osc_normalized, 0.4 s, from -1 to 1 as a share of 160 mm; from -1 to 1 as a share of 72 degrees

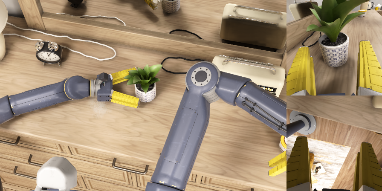R 267 -635 221, 0 0 -100, 0 -100 0, 110. L 617 -116 54, 18 -97 -14, -98 -18 1, 105. Camera -275 -292 1593, 49 9 -87, 11 -99 -4

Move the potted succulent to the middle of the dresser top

[0.000, 0.000, 0.000, 0.000, 0.000, 0.000, -1.00, -0.088, 0.524, 0.137, 0.000, 0.000, 0.000, -0.91]
